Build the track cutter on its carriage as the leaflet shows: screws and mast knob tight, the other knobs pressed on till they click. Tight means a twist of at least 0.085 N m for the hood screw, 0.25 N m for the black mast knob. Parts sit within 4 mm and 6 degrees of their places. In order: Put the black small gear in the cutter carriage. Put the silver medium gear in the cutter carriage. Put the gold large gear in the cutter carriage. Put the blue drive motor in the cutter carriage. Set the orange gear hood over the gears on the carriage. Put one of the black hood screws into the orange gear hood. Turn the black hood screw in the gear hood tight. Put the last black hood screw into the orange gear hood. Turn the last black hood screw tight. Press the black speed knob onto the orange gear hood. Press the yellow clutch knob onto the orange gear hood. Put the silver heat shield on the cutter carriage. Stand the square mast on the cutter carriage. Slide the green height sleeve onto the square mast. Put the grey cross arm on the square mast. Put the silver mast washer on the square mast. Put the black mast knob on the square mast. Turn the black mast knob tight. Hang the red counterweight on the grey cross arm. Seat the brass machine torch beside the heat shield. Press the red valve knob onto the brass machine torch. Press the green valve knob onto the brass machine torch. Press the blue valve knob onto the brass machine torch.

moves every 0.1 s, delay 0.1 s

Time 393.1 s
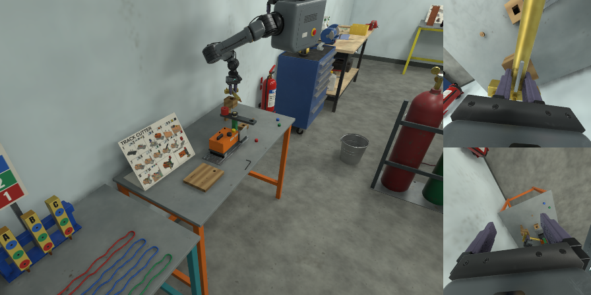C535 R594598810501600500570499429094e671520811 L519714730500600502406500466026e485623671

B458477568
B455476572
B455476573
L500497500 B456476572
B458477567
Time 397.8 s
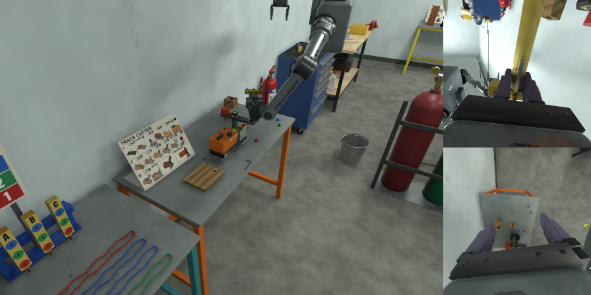C535 R598598784501600500595499469094e667520820 L545679647504500600400500504026e596612578

L503501497502500504500
L505506497502500505500
L506509498503500505500
L505511497504500505500
L505511497503500504500
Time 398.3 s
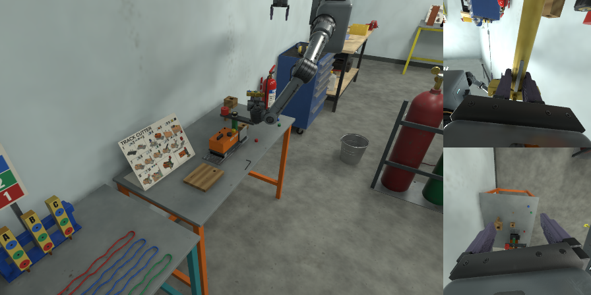C535 R598598784501600500595499469094e667520820 L548683645505496600401491504026e598620580

L503507498502500503500
L501502499
hold
hold
hold
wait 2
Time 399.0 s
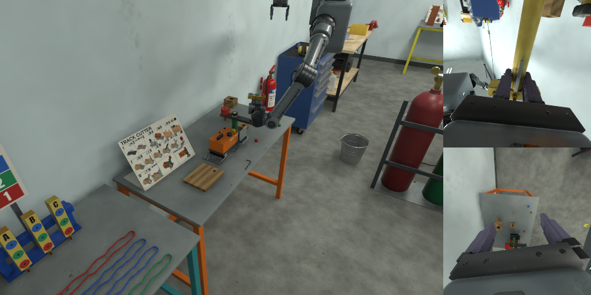C535 R598598784501600500595499469094e667520820 L549685645505495600401488504026e599624582

L498497500
hold
hold
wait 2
L499500501
L499501501
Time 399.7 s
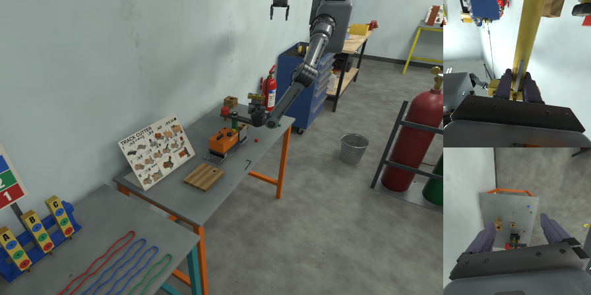C535 R598598784501600500595499469094e667520820 L548685645505495600401488504026e599624582

L499502501
L499503500
L498504501501499500500
L498504501
L498503501
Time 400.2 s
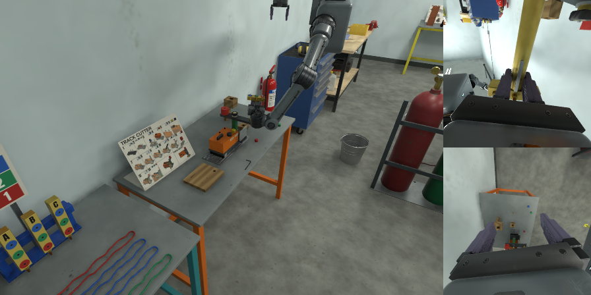C535 R598598784501600500595499469094e667520820 L548688645504495600401488503026e600627583

L498503501
L498503501
L498502501
L497502500
L498503500
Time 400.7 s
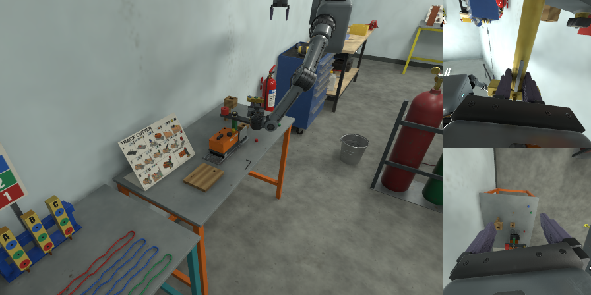C535 R598598784501600500595499469094e667520820 L547691646504495600401488503026e600630585

L499504501
L499504501
L499502501
L499501501
L499500501501500501500
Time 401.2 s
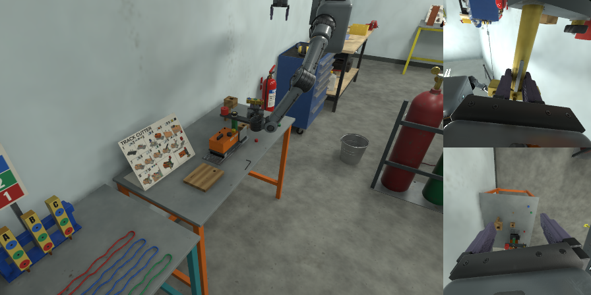C535 R598598784501600500595499469094e667520820 L547693646504495600401488503026e600632587

hold
hold
L497498501500500499500
L496499502499500497500
L494501504497500494500
L494504505496500493500
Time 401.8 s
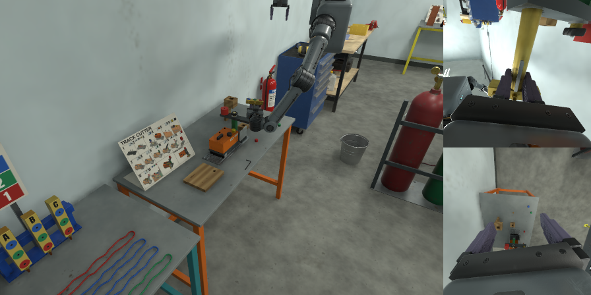C535 R598598784501600500595499469094e667520820 L546694646504497600401491504026e599632587

L495507503497500494500
L497512502499500496500
L499517501
L500518500
L500517500
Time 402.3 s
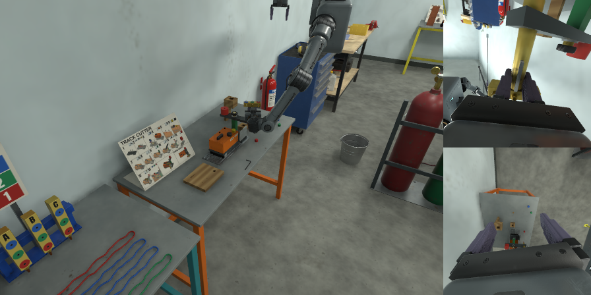C535 R598598784501600500595499469094e667520820 L544700648504502600400500504026e596634590

L500515501
L500512501
L500509500
L499505500
L499501501
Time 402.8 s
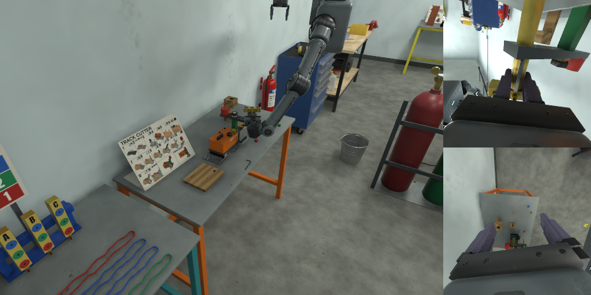C535 R598598784501600500595499469094e667520820 L544709648504501600400500504026e597642597

L499499500
hold
hold
L500500501500501500520
hold
